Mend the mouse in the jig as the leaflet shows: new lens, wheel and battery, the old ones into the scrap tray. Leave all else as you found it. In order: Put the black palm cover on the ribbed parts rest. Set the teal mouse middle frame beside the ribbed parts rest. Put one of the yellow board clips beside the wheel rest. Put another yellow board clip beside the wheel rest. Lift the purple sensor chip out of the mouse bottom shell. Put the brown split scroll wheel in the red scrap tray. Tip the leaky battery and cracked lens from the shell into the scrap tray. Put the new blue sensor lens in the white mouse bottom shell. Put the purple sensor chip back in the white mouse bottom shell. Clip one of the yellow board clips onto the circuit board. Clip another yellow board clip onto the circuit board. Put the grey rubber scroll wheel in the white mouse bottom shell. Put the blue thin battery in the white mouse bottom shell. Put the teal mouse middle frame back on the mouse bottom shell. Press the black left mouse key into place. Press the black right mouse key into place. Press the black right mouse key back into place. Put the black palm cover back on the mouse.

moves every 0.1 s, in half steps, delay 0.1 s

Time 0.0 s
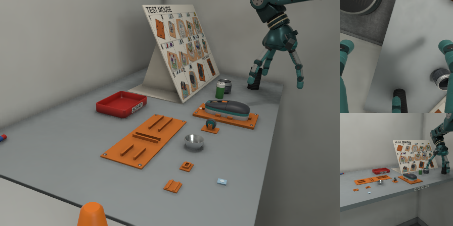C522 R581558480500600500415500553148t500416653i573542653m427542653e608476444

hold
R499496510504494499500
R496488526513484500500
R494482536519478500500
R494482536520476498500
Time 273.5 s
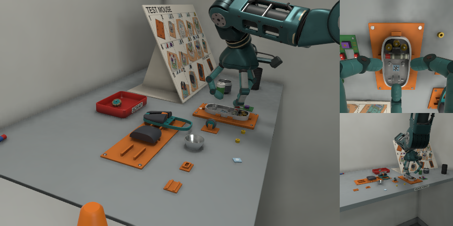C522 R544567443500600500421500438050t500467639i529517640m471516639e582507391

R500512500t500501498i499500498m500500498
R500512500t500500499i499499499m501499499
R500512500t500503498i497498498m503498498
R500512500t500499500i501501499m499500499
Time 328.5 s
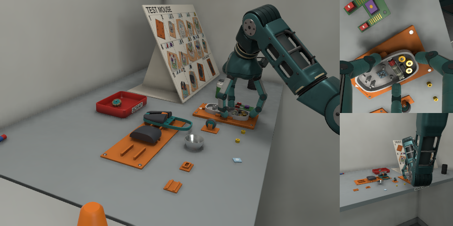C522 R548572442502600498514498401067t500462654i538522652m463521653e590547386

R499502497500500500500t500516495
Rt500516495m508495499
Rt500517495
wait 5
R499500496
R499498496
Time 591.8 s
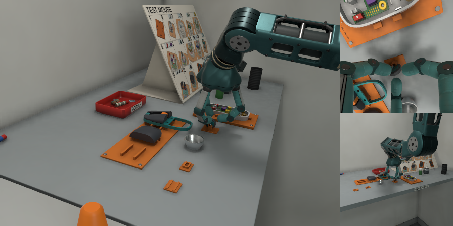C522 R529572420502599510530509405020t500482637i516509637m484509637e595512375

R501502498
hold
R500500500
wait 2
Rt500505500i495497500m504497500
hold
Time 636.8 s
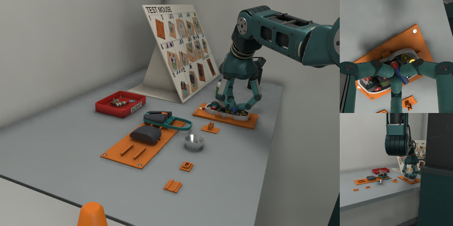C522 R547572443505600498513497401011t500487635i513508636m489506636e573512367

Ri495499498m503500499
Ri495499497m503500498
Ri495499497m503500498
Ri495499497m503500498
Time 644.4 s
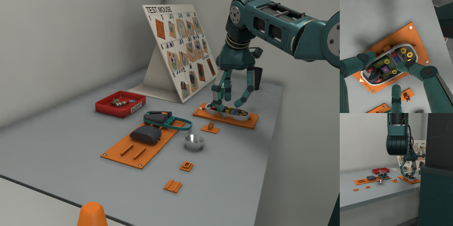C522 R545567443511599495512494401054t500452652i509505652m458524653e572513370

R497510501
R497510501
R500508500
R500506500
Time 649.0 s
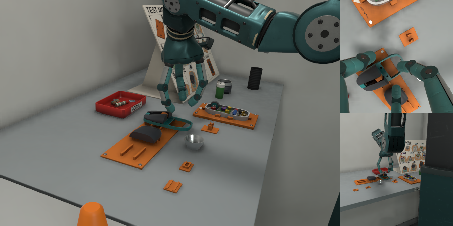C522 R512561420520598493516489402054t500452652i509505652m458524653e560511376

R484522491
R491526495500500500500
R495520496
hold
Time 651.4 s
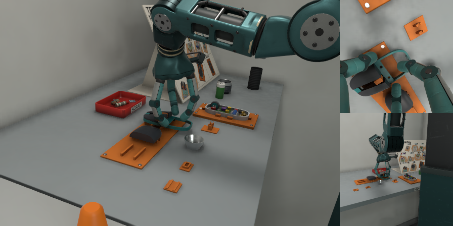C522 R508570418521597491517488402049t500455652i509505652m463521652e558511376

R502508501
hold
R500502500
hold
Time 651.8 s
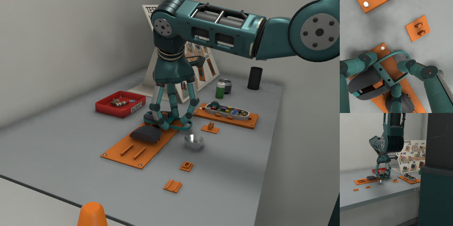C522 R509572418521597491517488402049t500455652i509505652m463521652e558511376

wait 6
R499502497
hold
Rt500501500
Rt500502501
hold
Rt500502501
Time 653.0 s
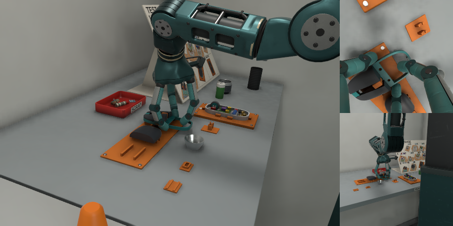C522 R508572418521597491517488402049t500456652i509505652m463521652e558511376

hold
Rt500499500
Rt500506499m507496500
Rt500511498
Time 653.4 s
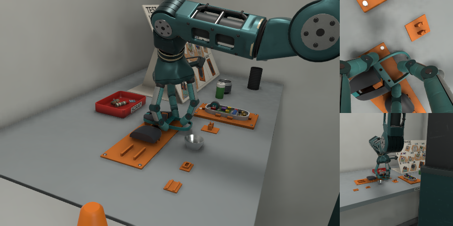C522 R509572418521597491517488402047t500458653i509505652m463521652e559511376

Rt500515497m508495500
Rt500517497m510494500
Rt500517496m512493499
Rt500516496
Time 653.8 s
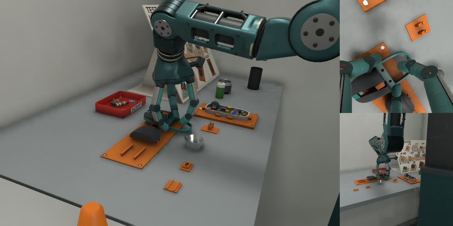C522 R508572418521597491517488402044t500464653i509505652m462522654e558511376

Rt500513496
Rt500510496
R500502500501500498500t500507497
hold
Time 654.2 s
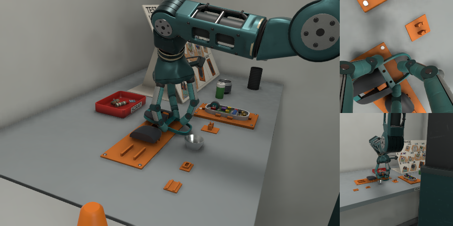C522 R508572418521597491517488402043t500466652i509505652m461523655e559511376

hold
R500500500
R500498500
R500494500
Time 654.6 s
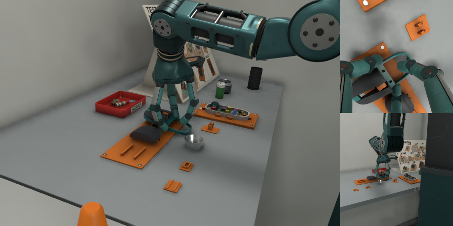C522 R508572418521597491517488402044t500465652i509505652m462522655e558511376

R502490501
R502488501
R502486501
hold
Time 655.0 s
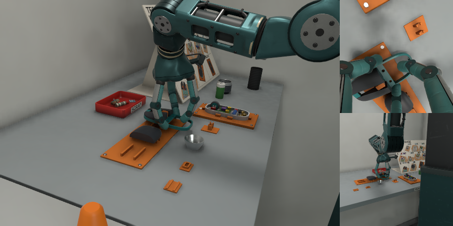C522 R509570418521597492517488402044t500464652i509505652m462522655e558511376

hold
hold
R502490501
R505482504
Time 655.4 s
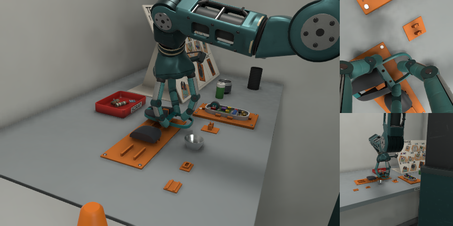C522 R509569418522597491517488402044t500464652i509505652m462522655e558511376

R512482508
R516484509
R521484513498500499500
R527486515
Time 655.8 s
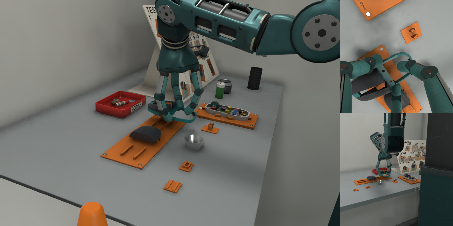C522 R511565419521597491517488402044t500464652i509505652m462522655e560511376

R530488516498500499500
R532490519
R535492520498500499500
R539492521498498499500
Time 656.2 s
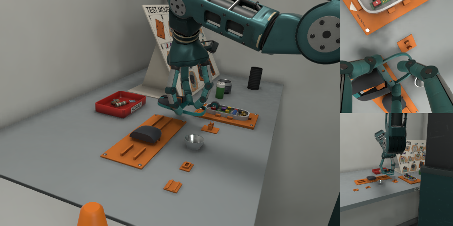C522 R517562423522597490517486402044t500464652i509505652m462522655e563512376

R539494523498498499500
R538496525
R540496526498500499500
R540496526
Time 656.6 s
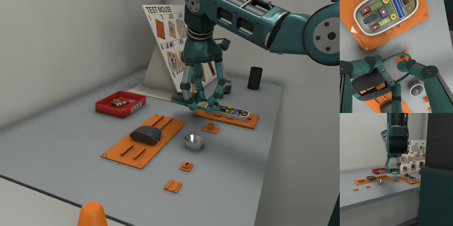C522 R526561428522597489518485403044t500464652i509505652m462522655e566512375

R538498525
R538500525498500499500
R537500523
R535500522
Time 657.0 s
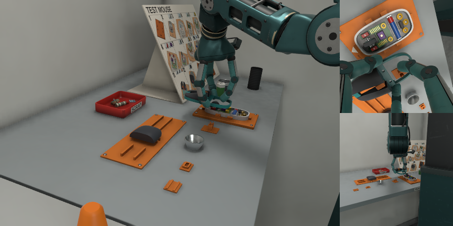C522 R534561434522597487517483403044t500464652i509505652m462522655e567512375

R533502521498498499500
R530502523
R527502520
R526504517498500499500
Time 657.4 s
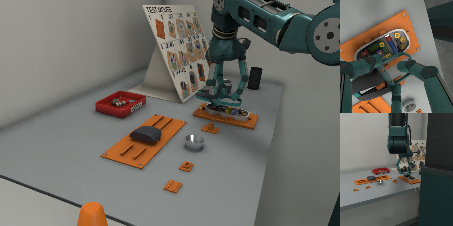C522 R541561439522597486518482403044t500464652i509505652m462522655e568512375

R523506514
R520506511
R516508509
R513508506
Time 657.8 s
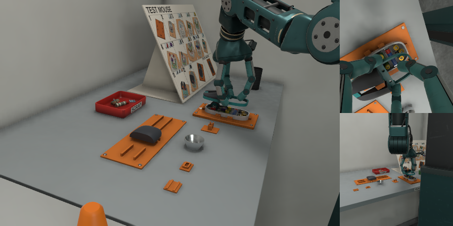C522 R547562442522596485518481404044t500464652i509505652m462522655e568512376

R509508505
R506508502
R504504501
hold
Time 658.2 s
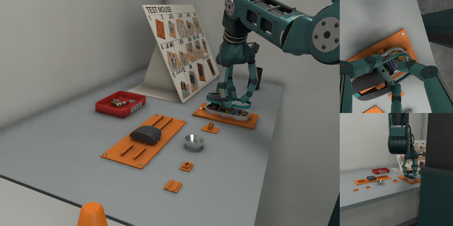C522 R549564443522596485518481404044t500464652i509505652m462522655e569512376

hold
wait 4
R497504501498500499500
R497508501
R499510502497500501500
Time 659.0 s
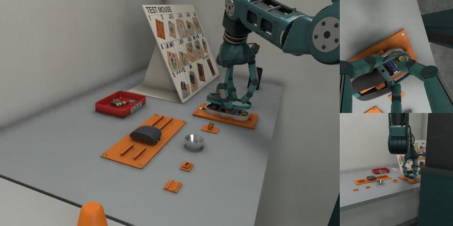C522 R549564443523596485518480404044t500464652i509505652m462522655e569512376

R500512500
R500510500
R500508500
R500506500
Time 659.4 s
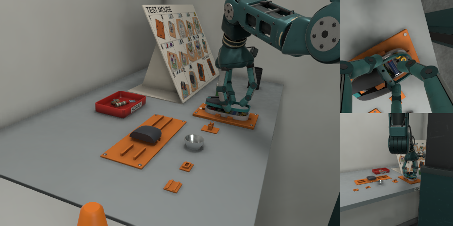C522 R549567443522596483518479404044t500464652i509505652m462522655e568512377

R500504500
hold
hold
hold
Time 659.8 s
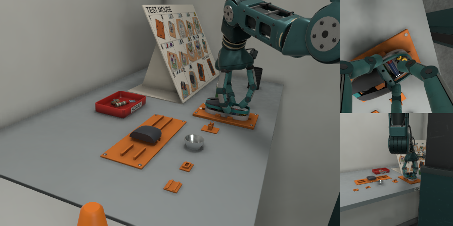C522 R549568443522596483518479404044t500464652i509505652m462522655e568512377

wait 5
R502500501
R502502501
hold
R500504500
hold
R500502500
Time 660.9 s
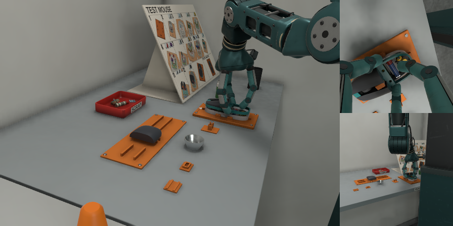C522 R549568443522596483518479404044t500464652i509505652m462522655e568512377

R500502500
hold
hold
hold
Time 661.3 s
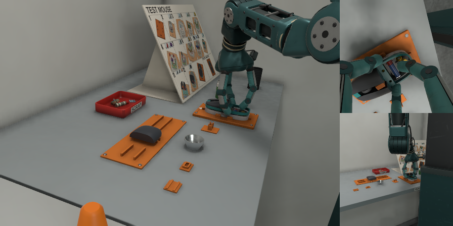C522 R549569443522596483518479404044t500464652i509505652m462522655e568512377

hold
hold
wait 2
R500502500503500499500
hold
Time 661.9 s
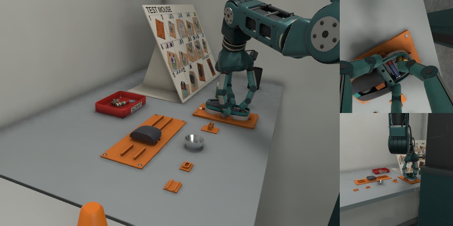C522 R549569443522596483518479404044t500464652i509505652m462522655e568512377

R500502500
R500504500
Rt500498500
R501506498t500497501i499500501
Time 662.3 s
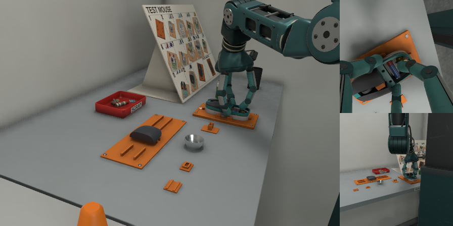C522 R549569443523596485518480404043t500465652i509505652m462522655e569512376

Rt500496501
R500508500t500499501i499500502
R499510502t500503500
Rt500508500i501501503
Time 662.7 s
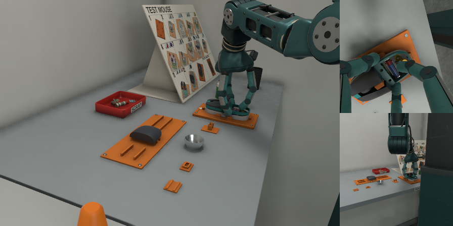C522 R549569443523596485518481404044t500459653i508505652m465520655e569512376

R500512500t500513498i503501502
hold
Rt500505498i502501500
Rt500507496i502501499
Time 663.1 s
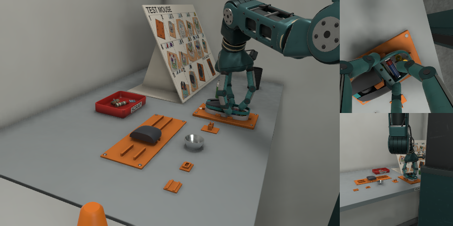C522 R549569443523596485518481404043t500460654i508505653m465520654e569512376

Rt500509496
Rt500512495
Rt500515496
Rt500517496i500500501m511494498
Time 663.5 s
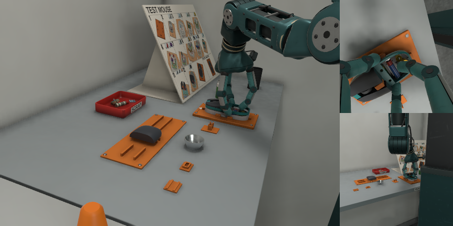C522 R549569443523596485518480404043t500461652i509505651m465520654e569512376

hold
R500508500t500499502
Rt500496503m515491497
Rt500495503
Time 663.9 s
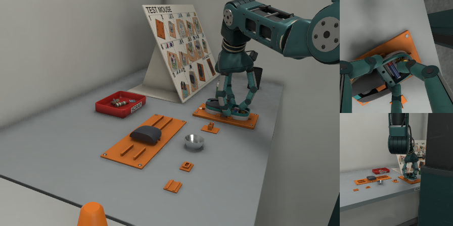C522 R549569443523596485518480404043t500464652i509505651m462522655e569512376

Rt500499502
Rt500504500m509495498
Rt500509497m507495498
Rt500511495i501500501m507495498
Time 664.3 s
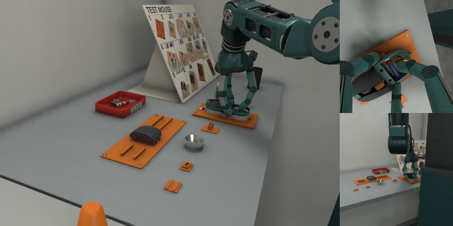C522 R549569443523596485518480404043t500459655i509505651m466519654e569512376

Rt500510494m508495498
Rt500510494m508494498
Ri502500502m508494498
Rt500508498i502501502m508494498
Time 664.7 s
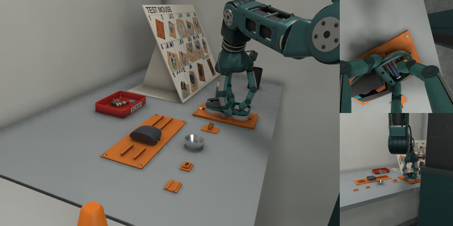C522 R549569443523596485518480404041t500464650i509505651m465520654e569512376

Rt500499503i502500502m507494499
Rt500496505i503500502m507494499
R502506501t500495505i503500502m507494499
R502506501t500491505i503500502m507494498
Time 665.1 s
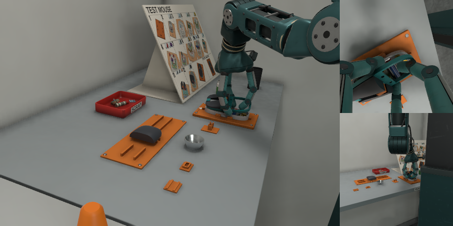C522 R549569443523596485518480404037t500469651i509505651m466520655e569512376

R502504501t500486505i502499501m507494498
Rt500485502i501499500m507494498
R501504503t500485500i499500499m510494498
Rt500495496
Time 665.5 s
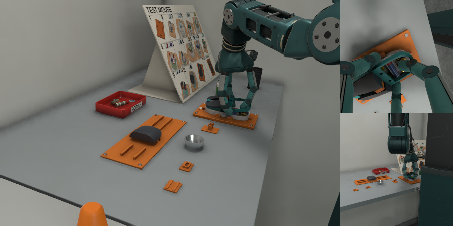C522 R549569443522596485518481404046t500457656i511506653m467519654e569512376

Rt500506496
Rt500510498
Rt500509500
Rt500512500
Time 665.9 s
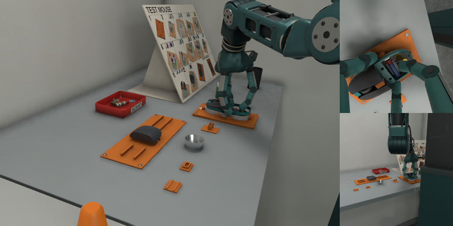C522 R549569443522596484518480404045t500457652i510506652m467519655e569512376

Rt500515500
Rt500497500i499499501m491505500
Rt500486499m488507500
R500502500t500486498m488507500
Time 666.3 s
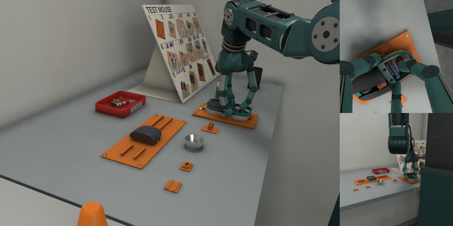C522 R549569443522596484518480404044t500461654i510506652m465520655e569512376

Rt500487498m491505499
Rt500498500i499499500m501500500
Rt500502500i498499499m505497500
Rt500505501m506496501
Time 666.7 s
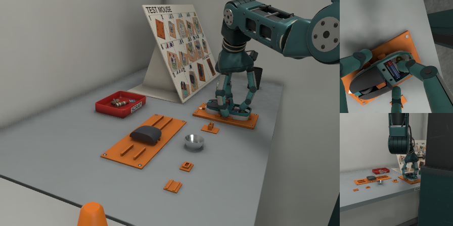C522 R549569443523596484518480404063t500446652i509505653m454527655e569512376

Ri498499498m505497500
Ri498499499
hold
Ri500500501
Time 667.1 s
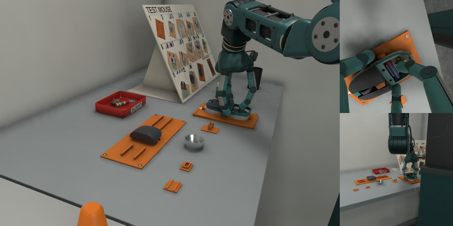C522 R549569443523596484518480404053t500451653i508505652m460523655e569512376

Ri501500501
Ri502501502
Ri503502502
hold
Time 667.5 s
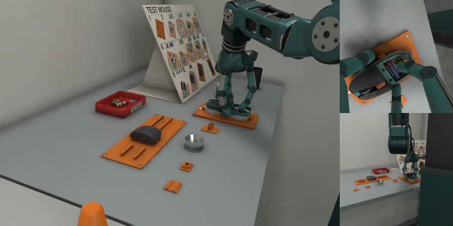C522 R549569443523596485518480404053t500451653i508505652m460523655e569512376

hold
Ri501501499
Ri500500498
Ri498499497
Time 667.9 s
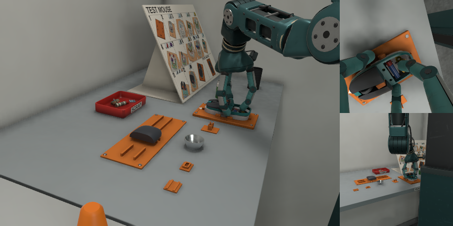C522 R549569443523596485518480404055t500451653i510506653m460523655e569512376

hold
Ri499499500m499500499
hold
Ri500500502
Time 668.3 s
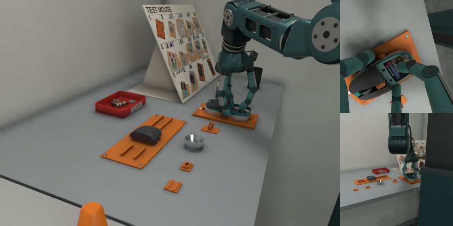C522 R549569443523596484518480404053t500451653i509505651m460523655e569512376

Rt500501500i500500501m499501499
Ri500500501
hold
hold
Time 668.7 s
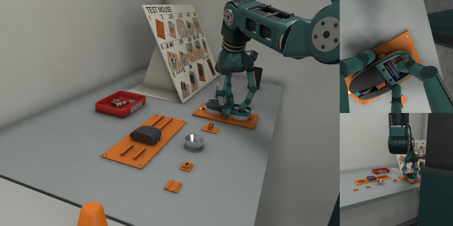C522 R549569443523596484518480404054t500451653i509505652m460523653e569512376

Ri501500501
hold
hold
hold
